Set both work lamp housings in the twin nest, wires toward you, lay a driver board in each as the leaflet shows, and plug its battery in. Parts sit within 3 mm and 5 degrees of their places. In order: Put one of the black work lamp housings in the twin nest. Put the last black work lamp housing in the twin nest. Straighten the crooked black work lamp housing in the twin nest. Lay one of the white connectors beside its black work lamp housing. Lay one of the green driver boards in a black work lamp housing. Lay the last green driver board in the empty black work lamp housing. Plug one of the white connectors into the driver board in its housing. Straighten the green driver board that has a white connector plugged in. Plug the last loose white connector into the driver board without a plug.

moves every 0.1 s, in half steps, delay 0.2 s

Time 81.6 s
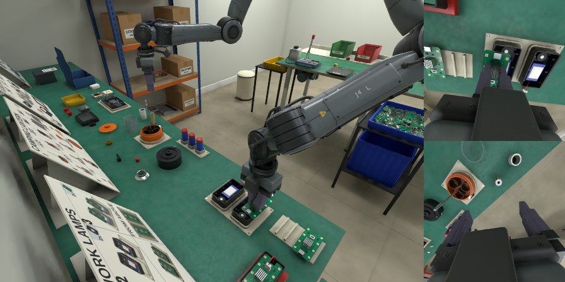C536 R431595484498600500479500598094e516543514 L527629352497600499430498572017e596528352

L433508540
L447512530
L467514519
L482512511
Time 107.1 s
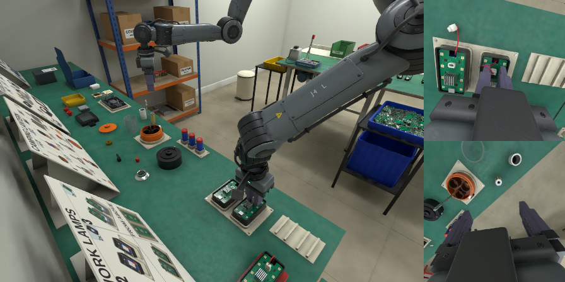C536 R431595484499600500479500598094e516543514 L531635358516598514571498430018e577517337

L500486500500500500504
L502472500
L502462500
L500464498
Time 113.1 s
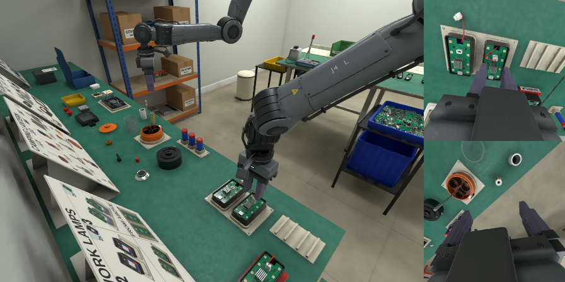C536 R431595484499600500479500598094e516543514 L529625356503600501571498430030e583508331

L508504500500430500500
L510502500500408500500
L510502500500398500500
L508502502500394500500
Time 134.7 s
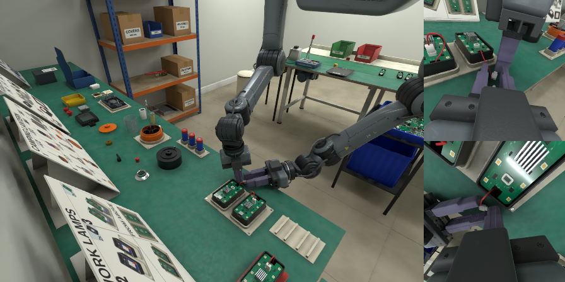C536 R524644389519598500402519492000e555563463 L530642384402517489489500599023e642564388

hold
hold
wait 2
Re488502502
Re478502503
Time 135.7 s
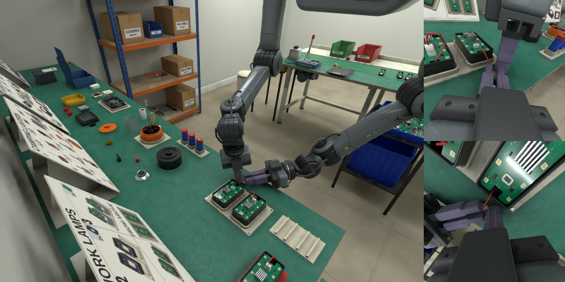C536 R524644389519598500402519492000e550563463 L530642385402517489489499599010e642564388

R498498502498500500500
R496492504496500500500
R494492510482504497500
R491490514466508495500e530506555
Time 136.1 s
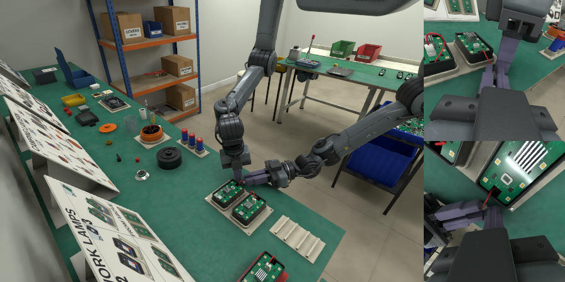C536 R523644389518598499402518492000e547564464 L530642384402517489488499599010e643565388

R489490520454510498500e529504575 L500500502
R489488520448510498500e531502579
R493488516454508496500
R494492512464506497500
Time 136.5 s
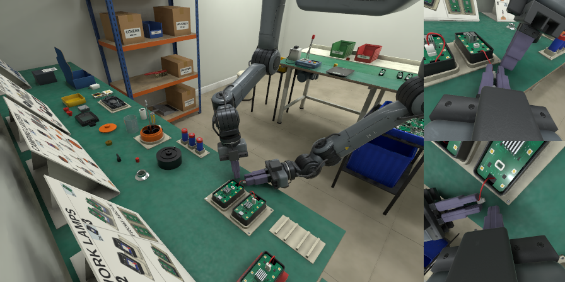C536 R521641392519594471402518493000e554565479 L530642384402517489489499599010e642564388

R496496504480504499500
hold
hold
hold
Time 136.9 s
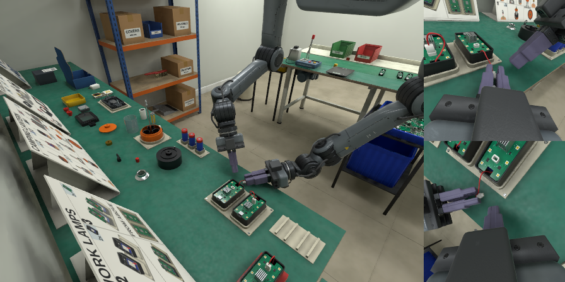C536 R520640395519584450402518493000e557564484 L530642385402517489489499599010e643565388

R494482510
R487462522 L500500500500500498500
R477446539502500502500 L500496500500500496500
R472436553506500506500 L500492500502500490500
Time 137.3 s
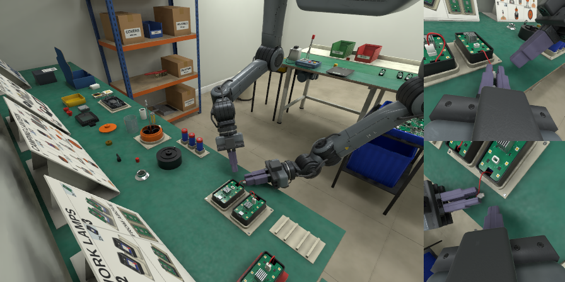C536 R519637396519584450402518493000e558564485 L530642384402517489488500599010e643565388

R461434575518498511500 L498492500503502472500
R453440588529500517500e457496538 L496492500504504456500
R459456578529502517500e434492552 L494490498504506454500
R470470563524500513500e404480568 L494494498504506458500
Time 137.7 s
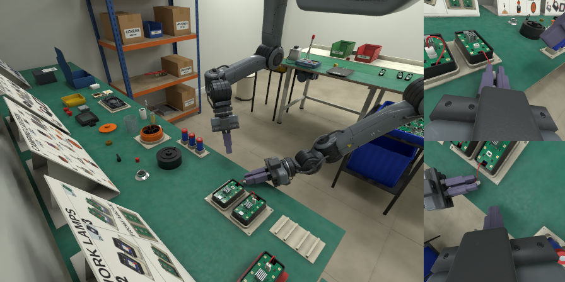C536 R512623410513590458401512494000e554563492 L530641384406533490489500599010e649564384

R476474553520500511500e367462581 L496496498505504460500
R476472551520504509500e341440578 L496496498505504460500
R478472551520510503500e328418556 L496498498503506460500
R478472549520514499500e333404532 L498500496501508460500
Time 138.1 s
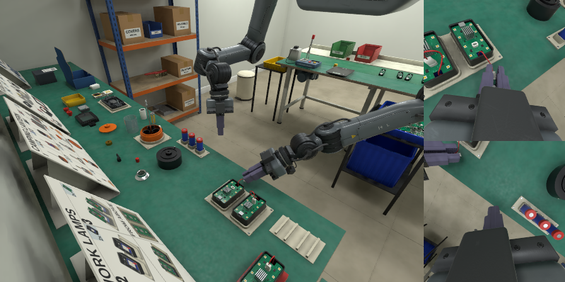C536 R506615424502597475400502497000e528555508 L529638384421562495493499600010e649563379

R476472551520518499500e354398511 L500500496501508460500
R476472553520520499500e380400498 L500500496502508452500
R478474553520518497500e406408491 L498498494502512436500
R482478543516516497500e436430492 L498496494500514432500
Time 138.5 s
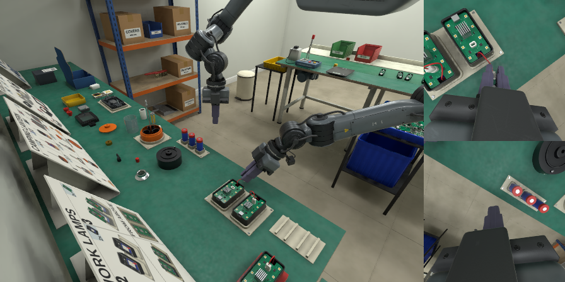C536 R501609434498599489400499509000e496534512 L528638383444583499499500600010e640564377

R487488524e472464497 L498494496500512446500
L504498500501508464500
hold
L500500500500500496500
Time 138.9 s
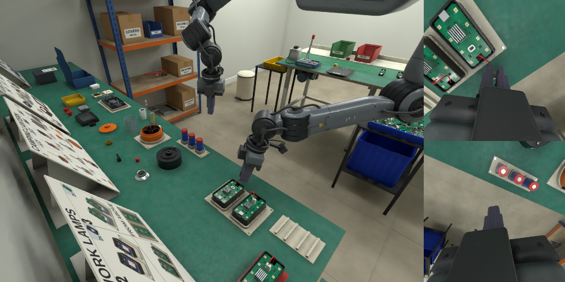C536 R498605442499600498402499517000e488524512 L527636382484599502508499600010e620563382

hold
hold
L500500500500504500500
L502494496500516498500
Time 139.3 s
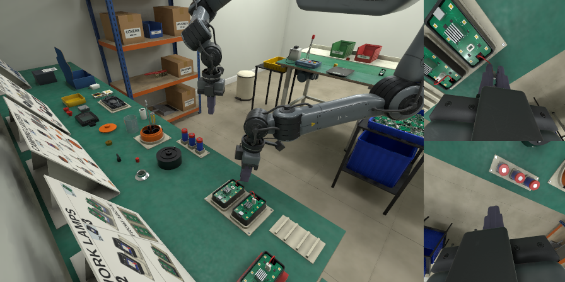C536 R498605442499600498402499517000e488525512 L527636382488599502508499600010e619563382

L502488492500532496500
L500482490500552496500
L500478488498568496500
L497478486498572496500
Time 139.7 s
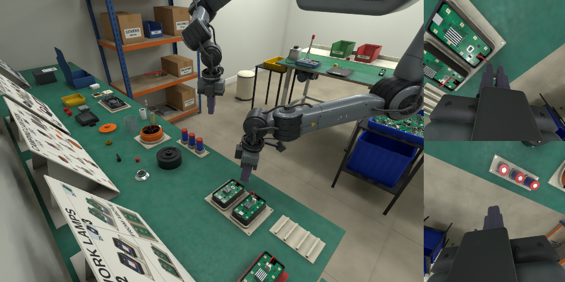C536 R498605442499600498402500517000e488525512 L528634381490599504526499596010e618562381

L495482484498574496500
L493486484498574496500
L491490484496572498500
L492494488494574498500
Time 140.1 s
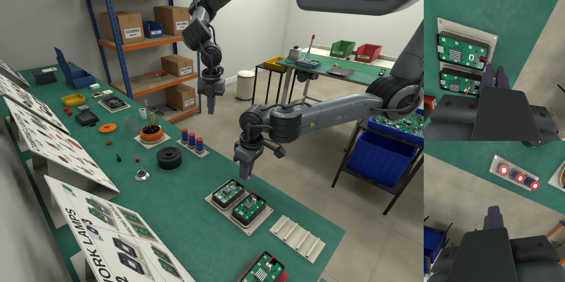C536 R498605442499600498402499517000e488525512 L526630378496600506574499567010e612560378

L492498490492574496500
L490500488490572496500
L489502486488572498500
L488502490486572501500
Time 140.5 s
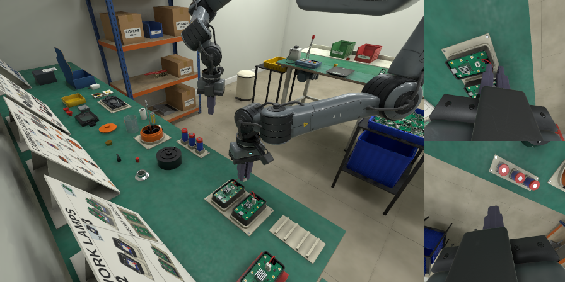C536 R498605442499600498402499517000e488525512 L524629375500600501599499516010e605557370

L486504495482570505500
L482506495478568509500
L482508495476566513500
L484510499477554515500
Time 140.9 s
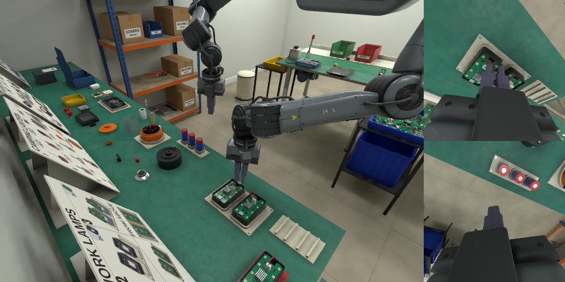C536 R498605442499600498402499517000e488525512 L521630374496599489592499461010e601551359

L488512502481540515500
L494510504488522510500
L498506500
L498502500500502502500
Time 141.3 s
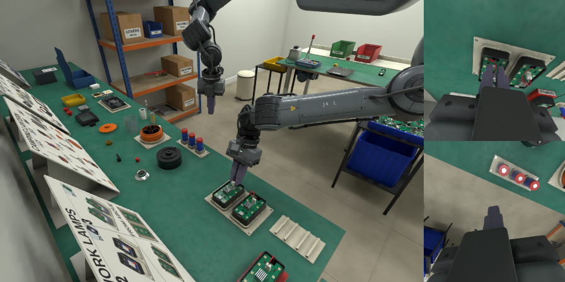C536 R498605442499600498402500517000e488525512 L518632374480595477572498430010e601546349

L500500500
hold
hold
L500502500
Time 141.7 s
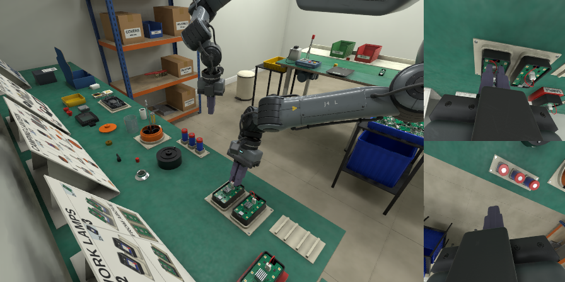C536 R498605442499600498402499517000e488525512 L518632374478595476570499429010e601546349

L502502500
L502504500
L500506500
L498506500
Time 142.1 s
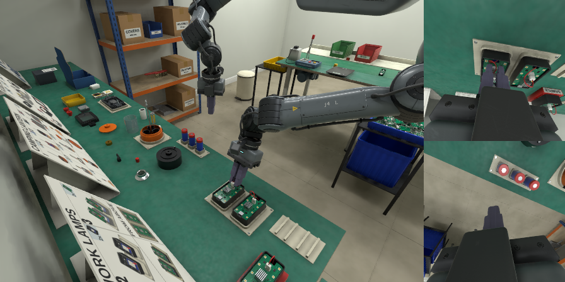C536 R498605442499600498402499517000e488525512 L518633374478595476571499429010e601546349

L500506500
L500508500
L500510500
L502510498
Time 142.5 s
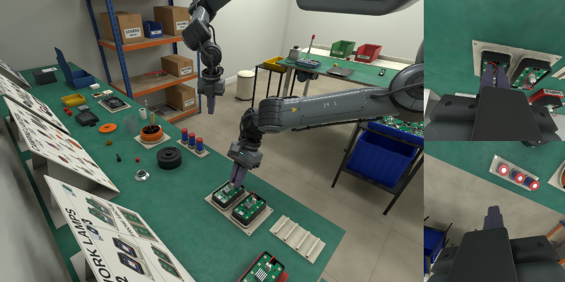C536 R498605442499600498402499517000e488524512 L518634374478595476571499429010e601546349

L502510498
L502510498
hold
hold
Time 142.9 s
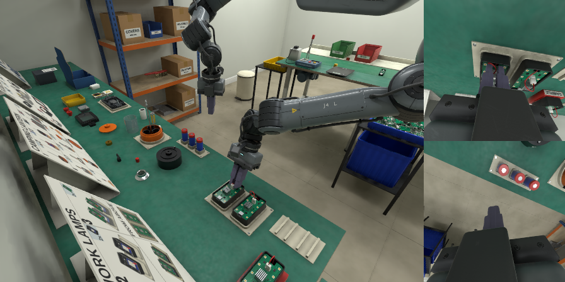C536 R498605442499600498402499517000e488525512 L518635374477594476571499429010e600546349

L502508498
hold
hold
L502506498
L504502498500498498515
L504502498500498498513
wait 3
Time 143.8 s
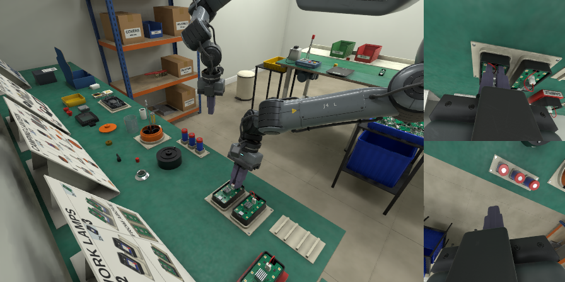C536 R498605442499600498402499517000e488525512 L518635374478595476571499430010e601546349

hold
hold
hold
R500500500500500500540 L500496502
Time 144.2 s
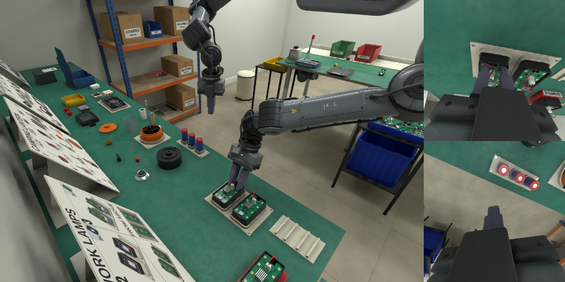C536 R498605442499600498402499517000e488525512 L518635373478595476571498430023e601546349

R500500500500500500540 L500490502
R500500500500500500540 L500480500
R500500500500500500540 L498472500
R500500500500500500540 L498480500e490488488
R500500500500500500540 Le469472483
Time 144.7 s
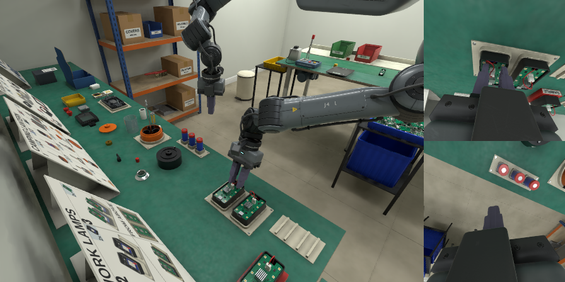C536 R498605442499600498402499517010e488524512 L518632374478595476571499430023e601546348

R500500500500500500540 Le459464481
R500500500500500500540 Le457462484
R500500500500500500533 L500500502e458460488
R500500500 Le456456490
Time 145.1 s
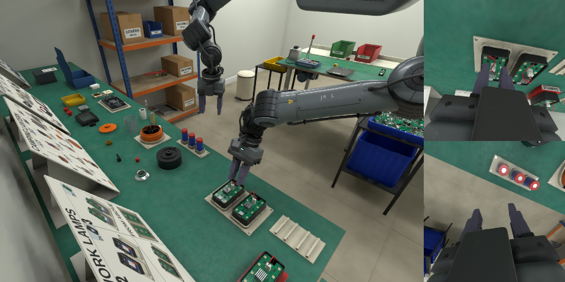C536 R498605442499600498402499517068e488525512 L518630374478595476571499430023e593539345

Le454454494
Le440440496
L498496496500500500540e450446498
L504482496504500496540e472458491
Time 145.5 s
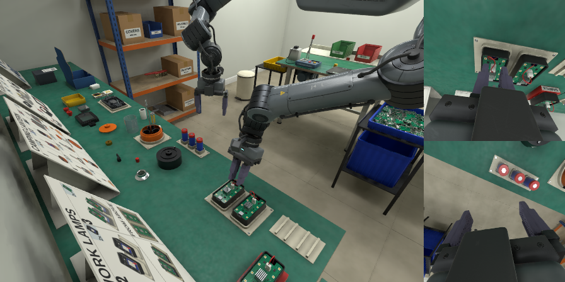C536 R498605442499600498402500517093e488525512 L518630374478595476571499430023e583529344

L510458494508500492540
L517446485517500481540
L529442477529500471540
L529450479531500469540e507462464
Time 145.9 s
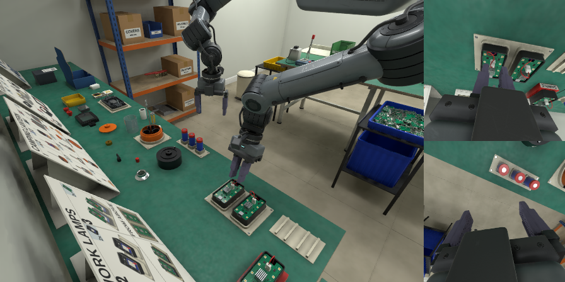C536 R498605442499600498402499517093e488525512 L520624373482596481571499430028e581521339

L523462485525500475540e499468478
L512478496515500485531e498482490
hold
L502500500502500498500
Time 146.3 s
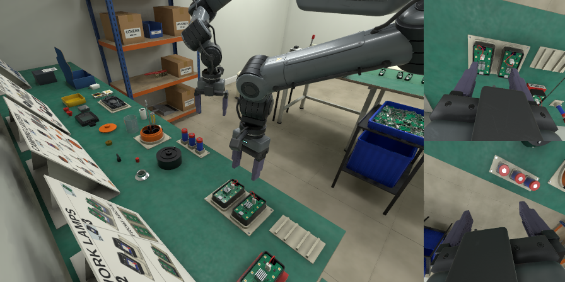C536 R498605442499600498402499517093e488525512 L525614368502600500571499430067e582515333

hold
hold
hold
hold
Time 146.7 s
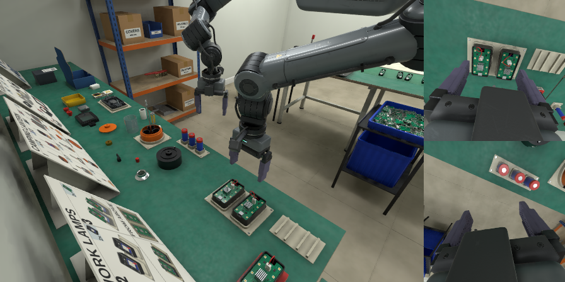C536 R498605442499600498402499517093e488525512 L525614368503600502571499430094e582515333

hold
hold
hold
hold
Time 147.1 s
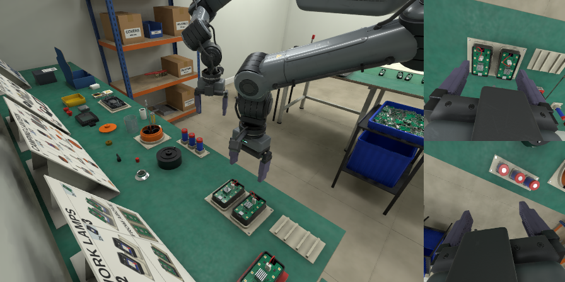C536 R498605442499600498402499517093e488525512 L525614368503600502571499430094e582515333

hold
hold
hold
hold
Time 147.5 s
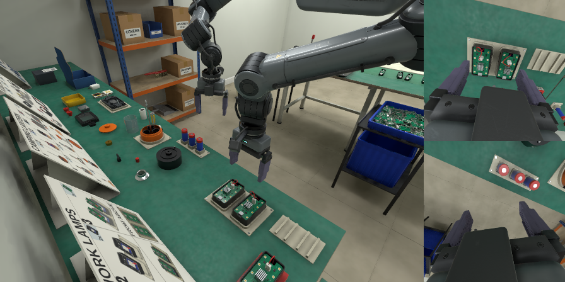C536 R498605442499600498402499517093e488525512 L525614368503600502571499430094e582515333

done
